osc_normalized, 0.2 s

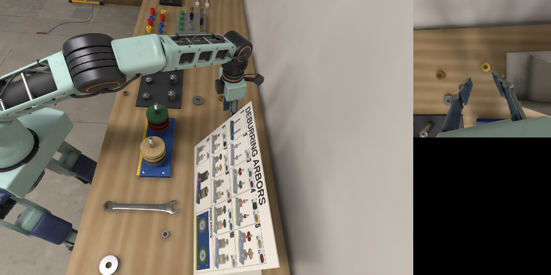R 609 349 100, 9 5 -99, 45 -89 -1, 58. Base. Camera 600 -221 758, -6 56 -83, 97 23 9

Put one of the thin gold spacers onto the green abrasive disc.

[0.108, -0.021, -0.178, -0.029, 0.065, -0.225, 0.16, 0.000, 0.000, 0.000]
